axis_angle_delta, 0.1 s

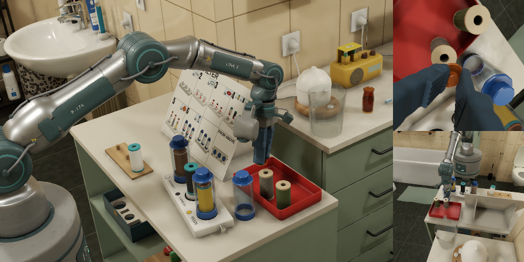R 681 193 927, -16 -20 -97, -60 -75 26, 14. Base. Camera 394 -1164 1838, 7 86 -50, 99 -14 -10

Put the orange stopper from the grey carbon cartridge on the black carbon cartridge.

position: -4.2 0.6 3.1; rotation: -0.40 0.91 0.12 0.3; gripper: 0.0
